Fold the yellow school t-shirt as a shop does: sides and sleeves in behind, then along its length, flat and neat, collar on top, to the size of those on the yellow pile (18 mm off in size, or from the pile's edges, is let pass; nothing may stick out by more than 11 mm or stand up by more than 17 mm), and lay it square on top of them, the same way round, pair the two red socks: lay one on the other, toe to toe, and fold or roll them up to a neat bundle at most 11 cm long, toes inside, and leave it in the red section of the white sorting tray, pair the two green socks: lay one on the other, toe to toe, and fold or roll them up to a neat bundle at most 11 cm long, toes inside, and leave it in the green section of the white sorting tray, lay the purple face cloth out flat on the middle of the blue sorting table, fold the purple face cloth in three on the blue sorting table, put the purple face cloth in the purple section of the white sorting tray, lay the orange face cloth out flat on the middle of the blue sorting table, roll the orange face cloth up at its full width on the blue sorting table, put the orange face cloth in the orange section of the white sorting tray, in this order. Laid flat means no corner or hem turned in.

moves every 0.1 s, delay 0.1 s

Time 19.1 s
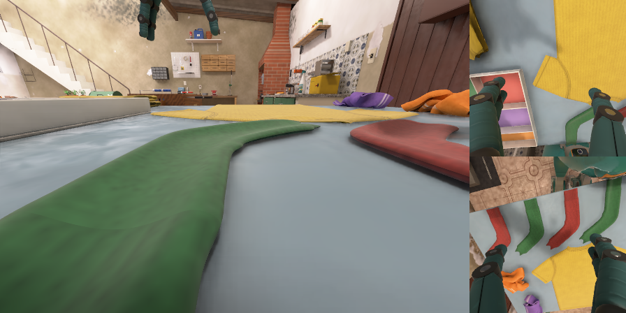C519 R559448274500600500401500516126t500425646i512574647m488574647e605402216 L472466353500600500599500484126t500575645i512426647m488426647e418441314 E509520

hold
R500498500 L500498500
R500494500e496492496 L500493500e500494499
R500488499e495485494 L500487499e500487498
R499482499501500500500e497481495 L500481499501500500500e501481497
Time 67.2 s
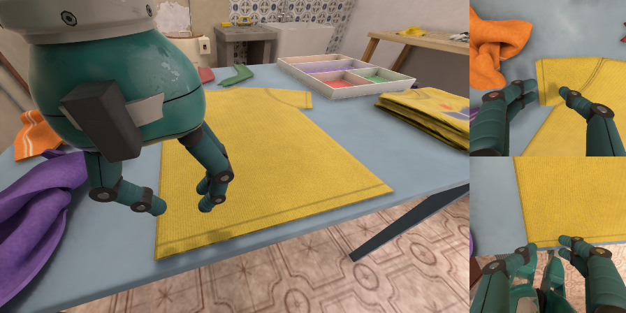C543 R484539275505600501597495525033t500474646i512525647m488525647e552454275 L438539347503600503574495567034t500526646i512475646m488475646e389461290 E514543

R487513491 L497515500500494500500
R490510494 L498510500500496500500
L499505500
L500502499500499500500
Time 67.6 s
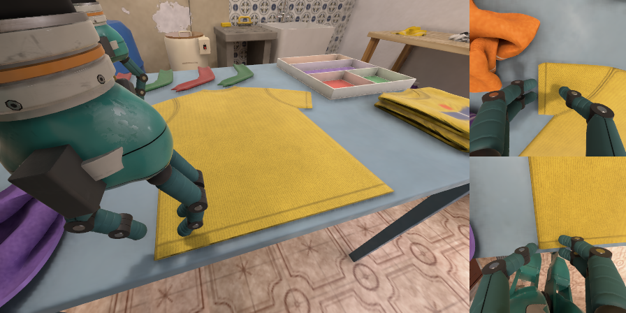C543 R478545271505600501597495525033t500474646i512525647m488525647e545459275 L436544347503600503568496573034t500526646i512475646m488475646e389464290 E514543

hold
R500500500500499500500
hold
hold
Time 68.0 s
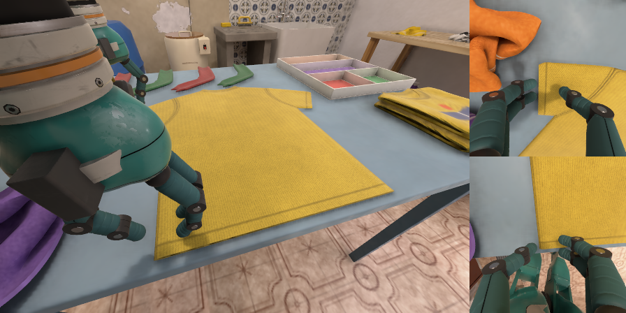C543 R478545271505600501596495526033t500474646i512525647m488525647e545459275 L436544347503600503568495574034t500526646i512475646m488475646e389464290 E514543

R500501500 L500501500
R500505501 L500505500
R500509502 L500509500
R500510502 L500511500500500499500
R500510502 L501511500
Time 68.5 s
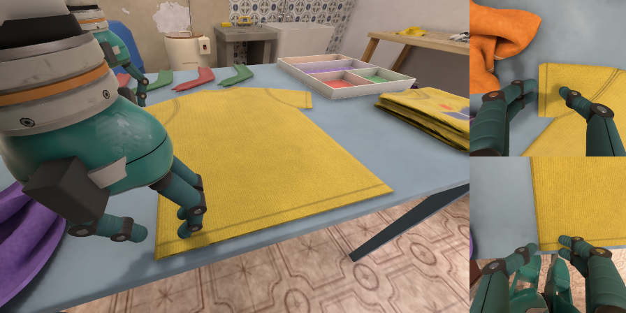C543 R478547272505600501596495526033t500474646i512525647m488525647e544461275 L436547347503600503568495573034t500526646i512475646m488475646e389465290 E514543

R500511501500500501500 L501512500
R500511501 L501512500
R500508501 L500508500
R500504501 L500504500i500500501
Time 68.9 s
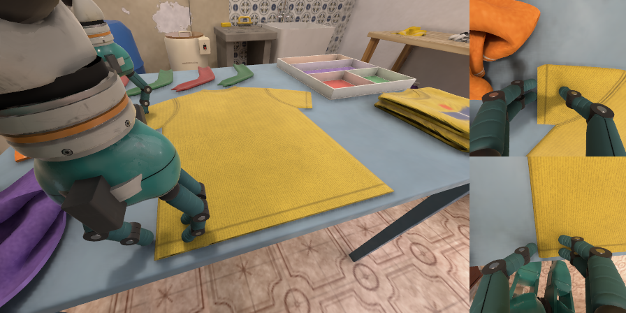C543 R478551272504600501596496526033t500475645i512525647m488525647e544463275 L437551347504600503568495574034t500526646i512475646m488475646e390468290 E514543

Rt500499500 Lm500500501
hold
hold
R501502501t500498501 L500503500
Li500499501
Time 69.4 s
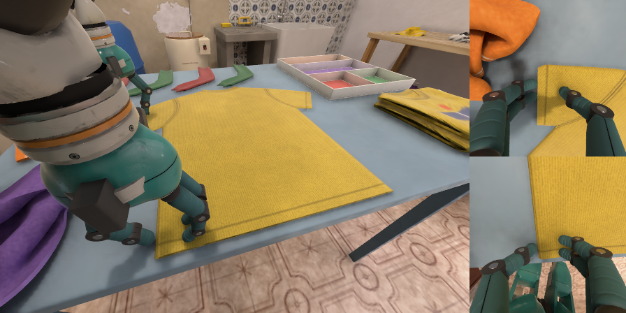C543 R478551273504600501596496526033t500474645i512525647m488525647e545463275 L436551347503600503568495574034t500526646i512476646m488476646e390468291 E514543

L500502500m500499501
R500502500
hold
Ri500501500m500501500 Li500498501
hold
Rt500499500i500499499m500499499 Lt500499500i500499501
R501502501t500505499i500496499m500496499 L501503501500500500500t500492498i500505499m500505499
R502502501t500511497i500491498m500491498 L501503501499500501500t500484495i500512497m500512497
R503502501t500521493i500484496m500484496 L502502502499501501500t500475489i500520493m500520493
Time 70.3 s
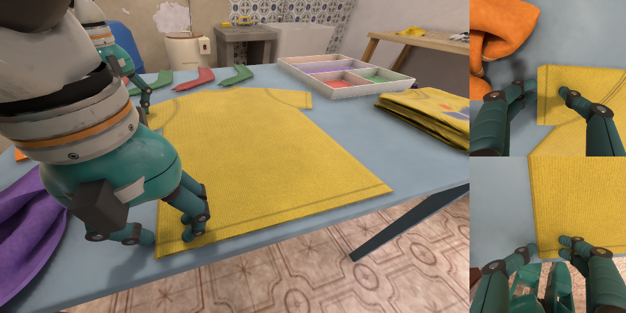C543 R478551273504600501596496526030t500476645i512523646m488523646e545463275 L437551347503600503568496574028t500522645i512476646m488477646e391468291 E514543

R503501501t500528487i500477492m500477492 L503501503499501501500t500473486i500523491m500523491
R503500501t500524488i500479492m500479492 L502501502t500482491i500517494m500517494
R502501501t500513495i500487496m500487496 L501502501t500493499i500508499m500509498
R502502500t500507498i500492498m500492498 L501502501t500496501i500505500m500507499
